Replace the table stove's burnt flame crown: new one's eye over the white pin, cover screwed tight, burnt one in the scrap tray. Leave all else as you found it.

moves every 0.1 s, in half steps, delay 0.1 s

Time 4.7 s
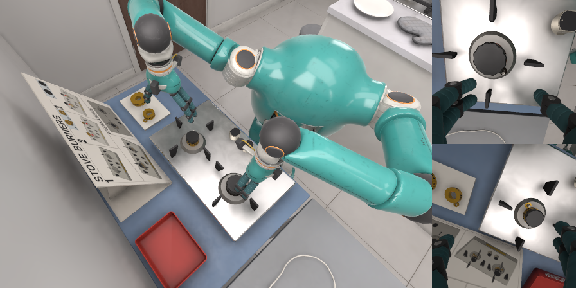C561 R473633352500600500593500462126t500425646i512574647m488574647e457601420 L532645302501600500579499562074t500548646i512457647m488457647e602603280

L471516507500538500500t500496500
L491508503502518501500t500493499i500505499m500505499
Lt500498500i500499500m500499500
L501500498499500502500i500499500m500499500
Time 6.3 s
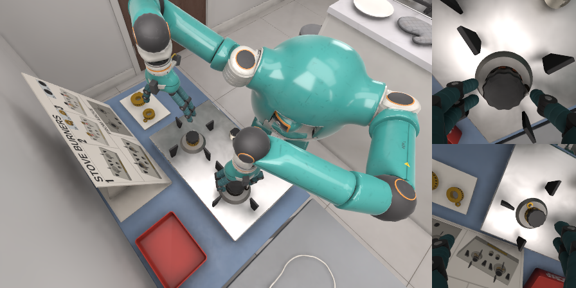C561 R473633353500600500593500462126t500425646i512574647m488574647e457601420 L524657303500600500599500513067t500543646i512459647m488459647e594611282

L500500500
hold
Lt500496500i500504500m500504500
L499500502500498500500t500488500i500512500m500512500
L499500502500496500500i500512500m500512500
L499500502500494500500t500488500i500512500m500512500
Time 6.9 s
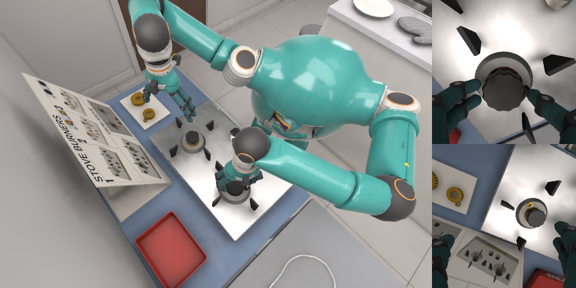C561 R473633353500600500593500462126t500425646i512574647m488574647e457601420 L524657304500600500599500514054t500536646i512465647m488465647e594611282

L499500502500490500500t500494498i500504499m500503499
L499500502500476500500t500486496i500510498m500509498e501488503
L500502500500456500500t500477492i500516495m500515495
L500500500500426500500m500516496
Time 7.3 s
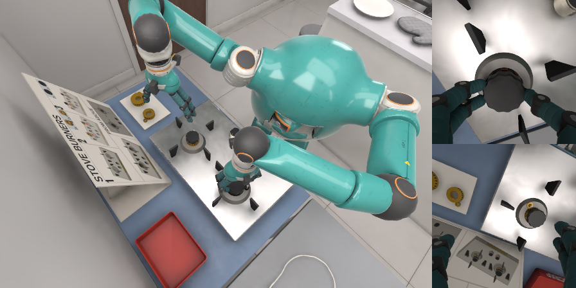C561 R473633352500600500593500462126t500425646i512574647m488574647e457601420 L524657304500600500596500528047t500533645i512469647m488469647e594610282

L500500500500402500500t500476492i500518495m500518495
L500500500500392500500t500476493
L500500500500388500500
L500500500500388500500t500477493
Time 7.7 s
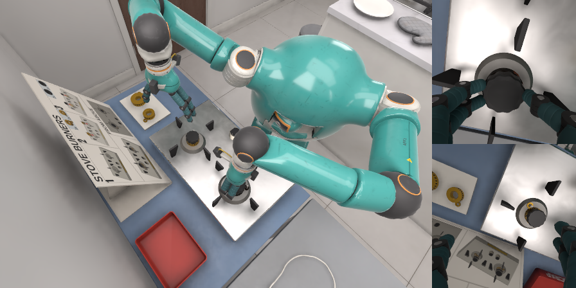C561 R473633353500600500593500462126t500425646i512574647m488574647e457601420 L524657304500600500552500585045t500532645i512469646m488469646e595608282

L500500500500388500500
L500500500500388500500e505482503
L500500500500388500500
L502500501500388500500
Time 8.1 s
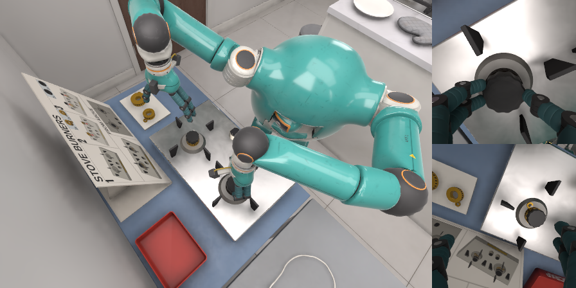C561 R473633352500600500593500462126t500425646i512574647m488574647e457601420 L524657304500600500470500595045t500532645i512469646m488469646e595605283

L502500501500388500500
L502500501500388500500e506476506
R500500500 L501500503500388500500
L501500503500388500500
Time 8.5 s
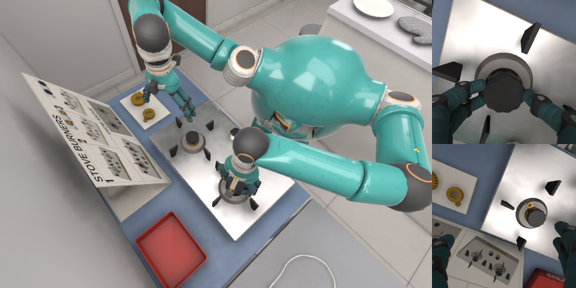C561 R473633352500600500593500462126t500425646i512574647m488574647e457601420 L524657304500600500408500540045t500532645i512469646m488469646e596601284

L499502502500390500500
L501500503500390500500
L499500504500388500500e502476511
L499502502500388500500
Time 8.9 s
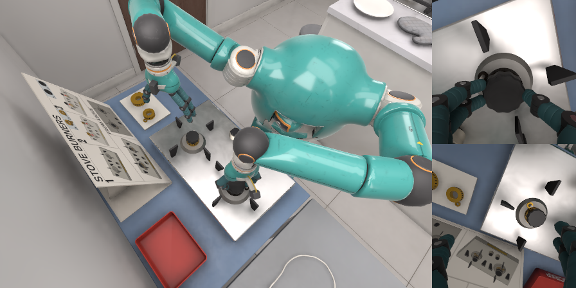C561 R473633352500600500593500462126t500425646i512574647m488574647e457601421 L524657304500600500409500458045t500532645i512469646m488469646e596596286

L499500502500388500500
L499500502499388502500
L499502502499388502500e502472516
L499502502500388500500
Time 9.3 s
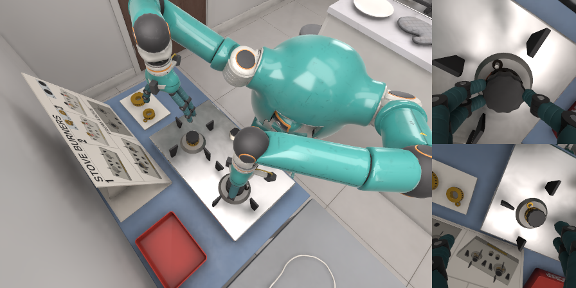C561 R473633352500600500593500462126t500425646i512574647m488574647e457601420 L524657304500600500473500404045t500532645i512470646m488469646e597591288

L499502502500388500500
L499502502500390500500
L497502501500396500500e497472522
L497502501500436500500
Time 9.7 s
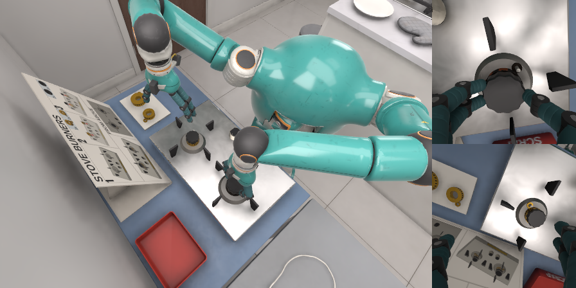C561 R473633352500600500593500462126t500425646i512574647m488574647e457601420 L524657304500600500553500415045t500532645i512470646m488469646e597585292

L497502501500478500500
hold
hold
Lt500482495i500513497m500514497
L499500502500504500500t500494499i500505499m500505499
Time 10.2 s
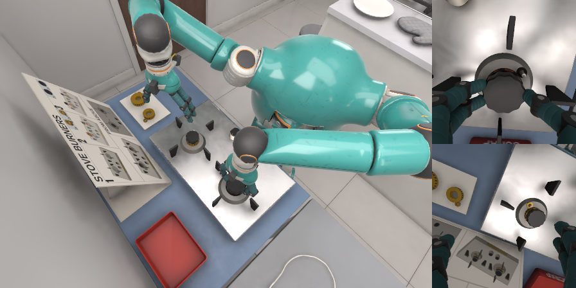C561 R473633352500600500593500462126t500425646i512574647m488574647e457601420 L524657304500600500569500427045t500532645i512470646m488470646e596583294

Lt500501500i500499500m500499500
L497500501500508500500t500502500i500498500m500498500
L498500499500530500500t500502500i500496500m500496500
L500500500500556500500t500503500i500496500m500495500
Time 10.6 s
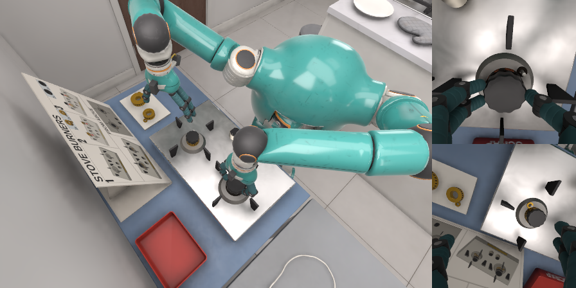C561 R473633352500600500593500462126t500425646i512574647m488574647e457601420 L524657304500600500564500423050t500536645i512468646m488468646e596583294

L500500500500580500500t500508500i500491500m500491500
L498500499500598500500t500508500
L500500500500606500500t500505500
L500500500500608500500t500501500
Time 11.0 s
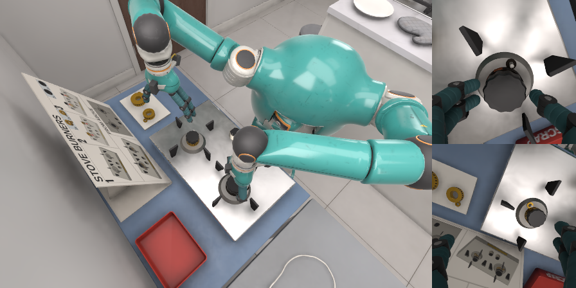C561 R473633352500600500593500462126t500425646i512574647m488574647e457601420 L524657304500600500505500400066t500543645i512460646m488460646e596587291

L500500500500608500500t500499500
L500500500500606500500
L500500500500606500500e501516491
L500500500500608500500
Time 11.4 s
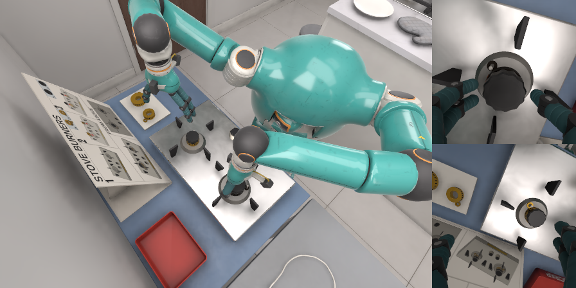C561 R473633352500600500593500462126t500425646i512574647m488574647e457601420 L524657304500600500431500428067t500543645i512459646m488459646e596593287

L500500500500608500500
L500502500500606500500
L498502499500606500500
L498502499500606500500
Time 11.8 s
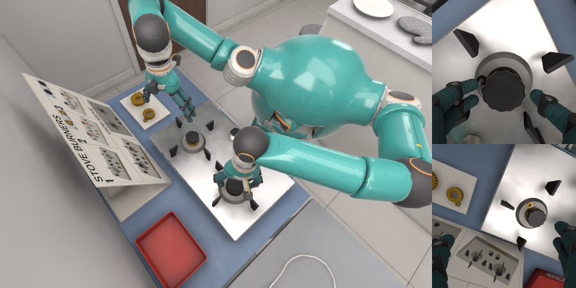C561 R473633352500600500593500462126t500425646i512574647m488574647e457601420 L524657304500600500400500501067t500543645i512459646m488459646e596598285

L500500500500608500500
L500500500500608500500e501512496
L500500500500606500500
L500500500500606500500
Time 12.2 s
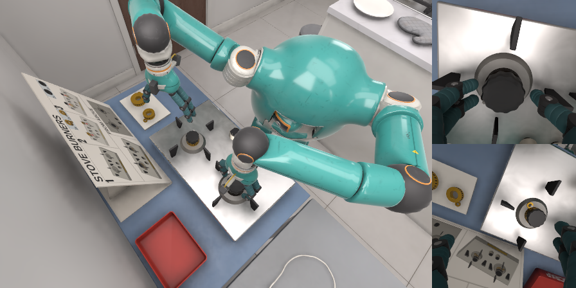C561 R473633352500600500593500462126t500425646i512574647m488574647e457601420 L524657304500600500433500574067t500543645i512459646m488459646e595602284

L500500500500608500500
L500500500500608500500
L502500501500606500500
L500500500500606500500
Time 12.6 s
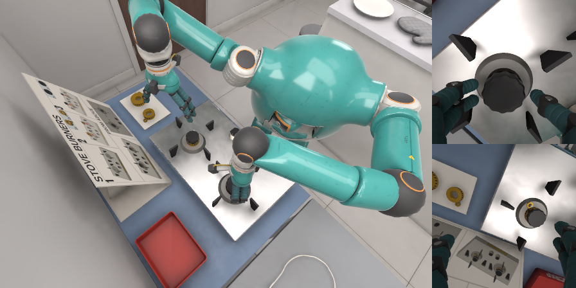C561 R473633352500600500593500462126t500425646i512574647m488574647e457601420 L524657304500600500508500600067t500543645i512459646m488459646e595606283

L500500500500608500500
L500500500500600500500e498508499
L502500501500562500500
hold
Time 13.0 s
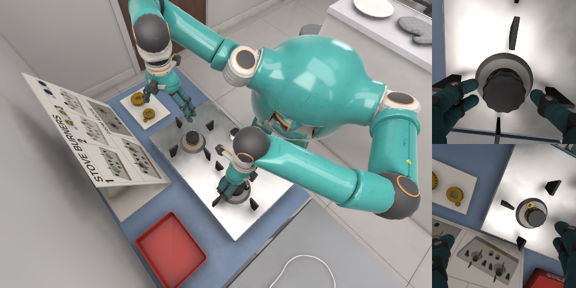C561 R473633352500600500593500462126t500425646i512574647m488574647e457601420 L524657304500600500570500572067t500543645i512459646m488459646e594609282

L500500500
L500500500500500500500
hold
Lt500496500i500504500m500504500
L500500500500498500500t500488500i500512500m500512500
L498500499500496500500t500488500
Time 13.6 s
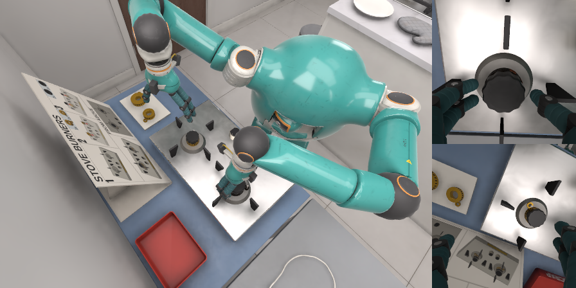C561 R473633352500600500593500462126t500425646i512574647m488574647e457601420 L524657304500600500576500565066t500542645i512460646m488459646e595609282

L498500499500494500500t500488500i500511500m500511500
L500500500500488500500t500496499i500502500m500502500
L500500500500474500500t500487497i500507499m500507499
L500500500500458500500t500479493i500514496m500514496
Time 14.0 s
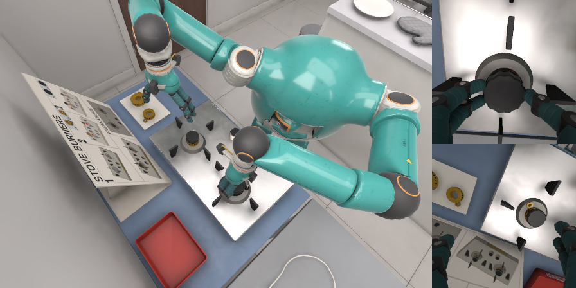C561 R473633352500600500593500462126t500425646i512574647m488574647e457601420 L524657304500600500572500569048t500534646i512469647m488469647e594609282

L500500500500430500500t500478493i500516496m500516496
L498500499500404500500t500476493i500518495m500519495
L500500500500394500500t500477493i500518496
L501500498500392500500e505480503
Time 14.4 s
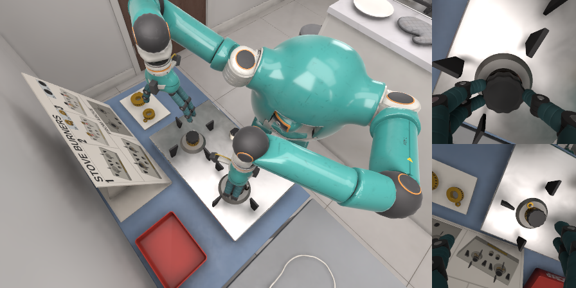C561 R473633352500600500593500462126t500425646i512574647m488574647e457601420 L524657304500600500530500596045t500532645i512470646m488469646e595607283

L500500500500392500500
L502500501500392500500
L502500501502392501500
L502500501502392501500
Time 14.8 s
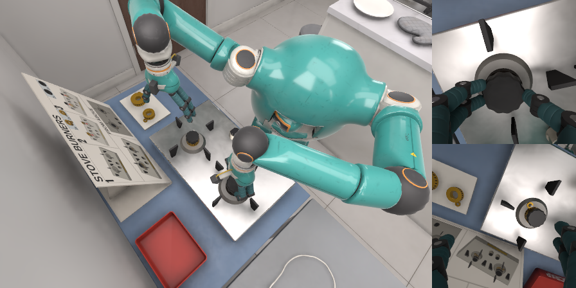C561 R473633352500600500593500462126t500425646i512574647m488574647e457601420 L523657304500600500450500587045t500532645i512470646m488469646e595603284

L502500501500392500500e506478506
L501500503500392500500
L501500503500392500500
L501500503502392501500
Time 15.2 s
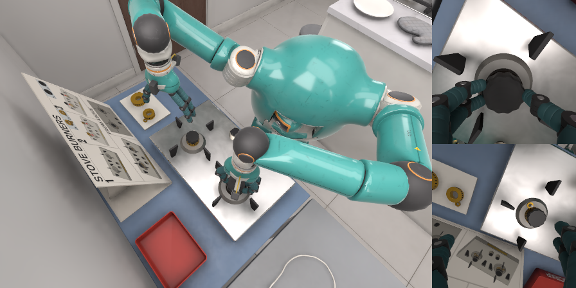C561 R473633352500600500593500462126t500425646i512574647m488574647e457601420 L524657304500600499403500522045t500532645i512470646m488469646e596599285

L499500504502392501500
L499500504500392500500e501474513
L499500504500394500500
L498500503500394500500
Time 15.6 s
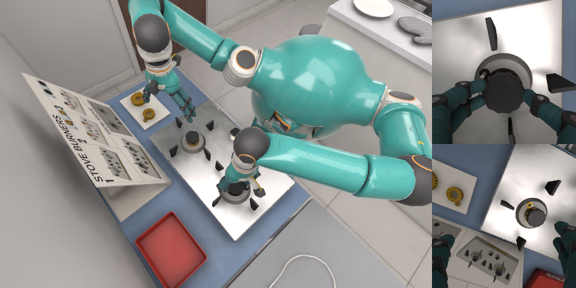C561 R473633352500600500593500462126t500425646i512574647m488574647e457601420 L524657303500600500417500444045t500532645i512470646m488469646e596595287

L498500503502392501500
L497500505501392503500
L496500502500392500500e497470519
L496500502500392500500
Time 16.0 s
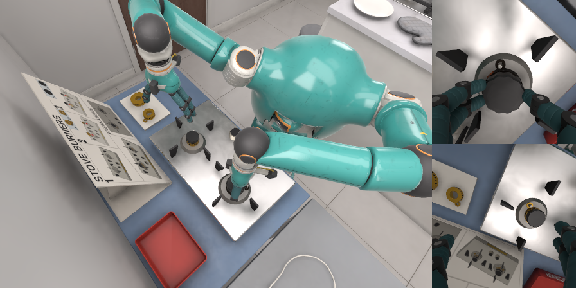C561 R473633352500600500593500462126t500425646i512574647m488574647e457601420 L524657304500600500485500401045t500532645i512470646m488469646e597590289

L496500502499392502500
L494502501499400502500
L496502499500438500500
L496500499500478500500
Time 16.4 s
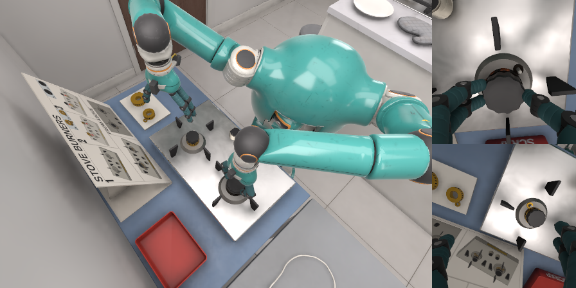C561 R473633352500600500593500462126t500425646i512574647m488574647e457601421 L524657304500600500560500420045t500532645i512470646m488469646e596584293

hold
hold
Lt500483496i500513497m500514497
L496502499499504502500t500494499i500505499m500505499
L496500499t500501500i500499500m500499500
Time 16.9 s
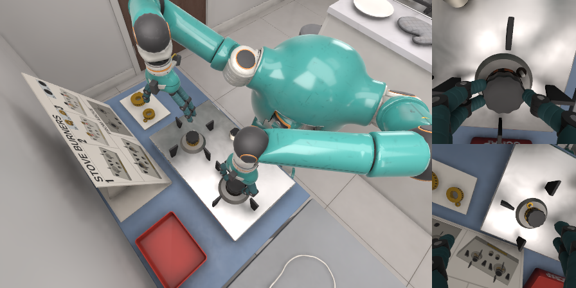C561 R473633352500600500593500462126t500425646i512574647m488574647e457601420 L524657304500600500568500427045t500532645i512470646m488469646e596583294

L497500501500508500500t500502500i500498500m500498500
L498500499500530500500t500502500i500497500m500496500
L498500499500558500500t500503500i500496500m500495500
L499500502500582500500t500508500i500490500m500491500
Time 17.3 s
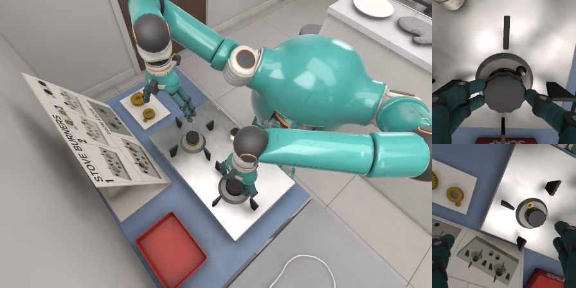C561 R473633352500600500593500462126t500425646i512574647m488574647e457601421 L524657304500600500560500420051t500536645i512468646m488467646e597584293

L499500502500598500500t500509500
L500500500500606500500t500505500i500494500
L501500498500608500500t500501500
L501500498500608500500e501520488
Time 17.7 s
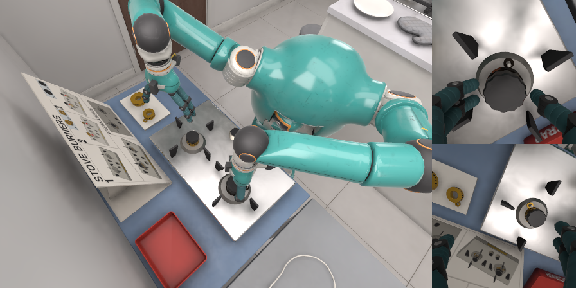C561 R473633352500600500593500462126t500425646i512574647m488574647e457601421 L524656304500600500493500400067t500544645i512459646m488459646e597589289

L500500500500608500500
L497500501500608500500
L497500501500608500500
L500500500500608500500
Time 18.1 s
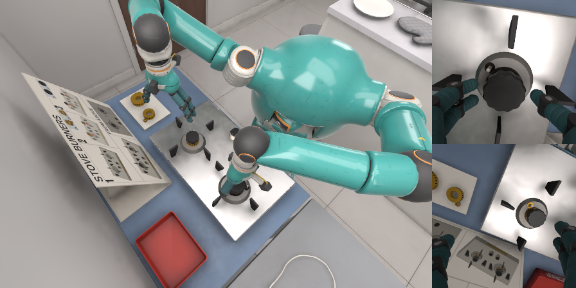C561 R473633352500600500593500462126t500425646i512574647m488574647e457601420 L524656304500600500422500437067t500543645i512459646m488459646e596595287

L500502500500606500500
L500502500500606500500e499514494
L500500500500608500500
L500500500500608500500
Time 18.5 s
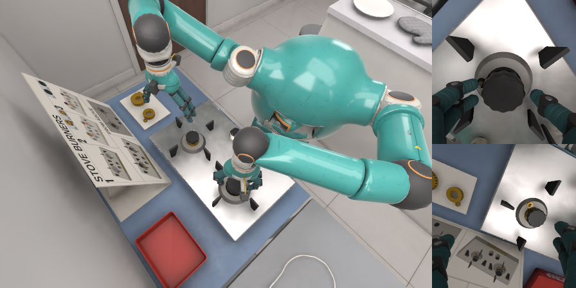C561 R473633352500600500593500462126t500425646i512574647m488574647e457601420 L524657304500600500401500513067t500543645i512459646m488459646e596599285

L500500500500608500500
L500500500500608500500
L500500500500608500500
L500500500500608500500
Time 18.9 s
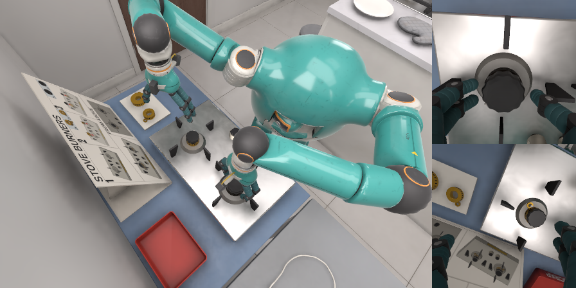C561 R473633352500600500593500462126t500425646i512574647m488574647e457601420 L524657304500600500443500582067t500543645i512459646m488459646e595603284

L500500500500606500500
L500500500500606500500e502510497
L502500501500608500500
L500500500500608500500
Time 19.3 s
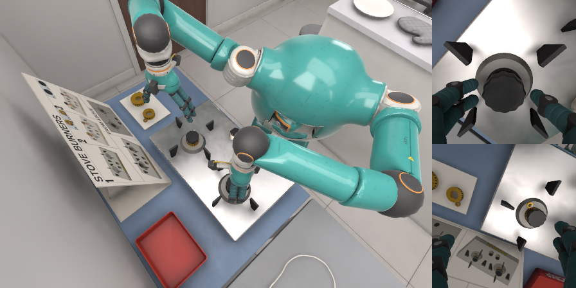C561 R473633352500600500593500462126t500425646i512574647m488574647e457601420 L524656304500600500520500598067t500543645i512459646m488459646e595607283

L500500500500600500500
L500500500500562500500
L500502500500522500500
hold
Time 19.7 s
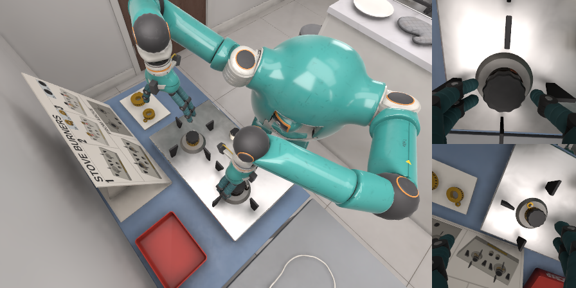C561 R473633352500600500593500462126t500425646i512574647m488574647e457601420 L524656304500600500577500564067t500543645i512459646m488459646e594609282

hold
L500498500500498500500t500496500i500504500m500504500
L500498500500496500500t500488500i500512500m500512500
L500500500500492500500t500488500i500512500
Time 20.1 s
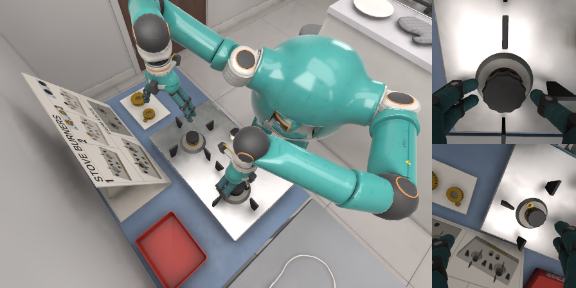C561 R473633352500600500593500462126t500425646i512574647m488574647e457601420 L524656304500600500578500563066t500542645i512459646m488459646e594609282

L500502500500488500500t500488500i500511500m500512500
L500502500500476500500t500498499i500501500m500501500
L500500500500458500500t500490498i500506499m500506499
L500500500500428500500t500481495i500513497m500512497
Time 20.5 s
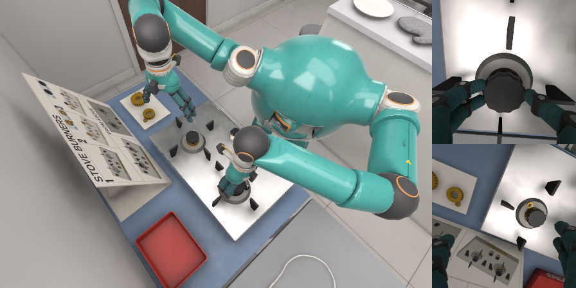C561 R473633352500600500593500462126t500425646i512574647m488574647e457601420 L524656304500600500571500571048t500534646i512469647m488469647e594609282

L500500500500404500500t500478493i500516496m500516496e505480503
L500500500500394500500t500476492i500518495m500519495
L501500498500392500500t500477493i500519495
L501498498500390500500
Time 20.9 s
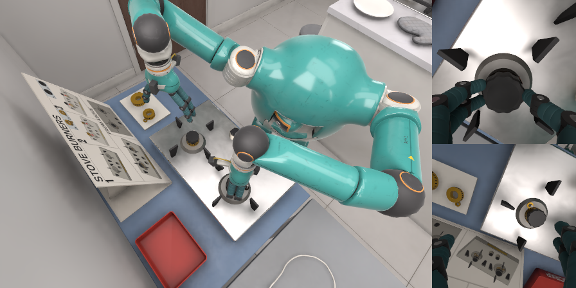C561 R473633352500600500593500462126t500425646i512574647m488574647e457601420 L524657304500600500513500599045t500531645i512469646m488469646e595606283

L501498498500390500500
L502500501502392501500
L502500501502392501500
L502498501500390500500e503478507
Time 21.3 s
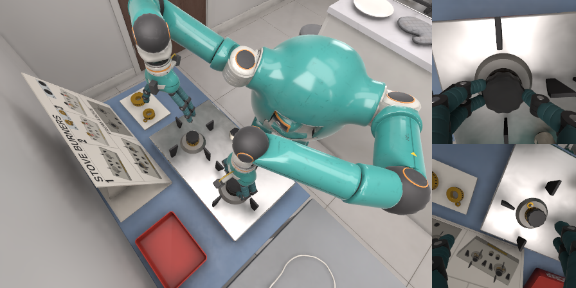C561 R473633352500600500593500462126t500425646i512574647m488574647e457601420 L523657304500600500435500576045t500531645i512470646m488469646e595603284

L502500501500390500500
L501500503500392500500
L501498503500392500500
L501500503502392501500e503474509
